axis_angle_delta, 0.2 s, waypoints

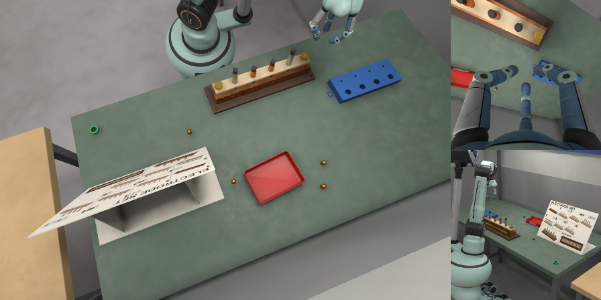R 299 298 245, 0 0 -100, 9 100 0, 31, tips 0 -24 147, 21 12 146, -21 12 146. Base. Camera 699 -124 760, -30 7 -95, 31 95 -2

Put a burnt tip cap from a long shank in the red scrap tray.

position: -0.5 -0.4 -0.3; rotation: 0.00 0.00 -1.00 2.2; gripper: 3.2; thumb: 0.0 0.0 0.0; index: 0.0 0.0 0.0; middle: 0.0 0.0 0.0
base: 0.0 0.0 0.0
